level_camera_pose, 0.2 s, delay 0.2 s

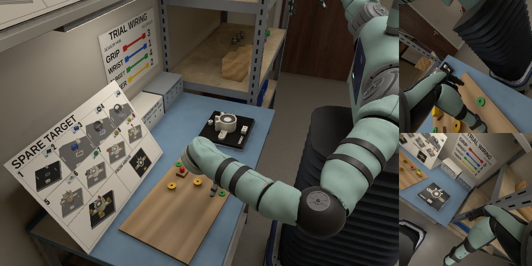R 350 278 1017, 30 94 -17, -81 34 48, 81, tips 13 -10 103, 18 89 104, 3 90 105. L 61 654 612, 0 100 1, -53 0 -85, 60, tips 12 10 103, 13 -89 104, 5 -36 63. Base. Camera 712, 0 61 79, 100 0 0
R587570504530594483419534548081t500500500i500500500m500500500 L515664403500600501447500415060t500500500i500500500m500500500 B500500500

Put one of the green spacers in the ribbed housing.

R588569504 L516667404500600501447500415038t501485492i500520488
